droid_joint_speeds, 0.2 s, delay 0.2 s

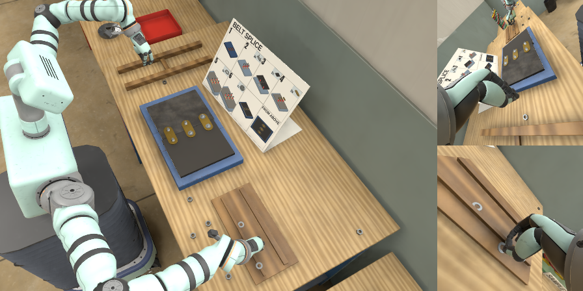R joints 83 109 -91 102 102 -35 24, 510 -500 867, 0 -1 -100, 100 1 0, 0, tips 14 36 91, 16 46 92, 5 36 60. L joints 72 95 -42 112 144 -78 -7, 470 270 1004, -1 1 -100, -42 91 1, 0, tips 11 -40 102, 18 -37 104, 3 -41 105. Torso joints 159. Base. Camera 290 -717 1887, 25 50 -83, 90 -44 0

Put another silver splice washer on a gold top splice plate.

[-0.04, 0.05, -0.01, -0.11, 0.22, 0.13, -0.34, 0.85, -0.005, -0.077, 0.000, -0.010, 0.066, -0.005, 0.000, 0.000, 0.011, 0.00, 0.00, 0.00, 0.00, 0.00, 0.00, 0.00, 1.00, 0.000, 0.000, 0.000, 0.000, 0.000, 0.000, 0.000, 0.000, 0.000, 0.000, 0.000, 0.000, 0.00]
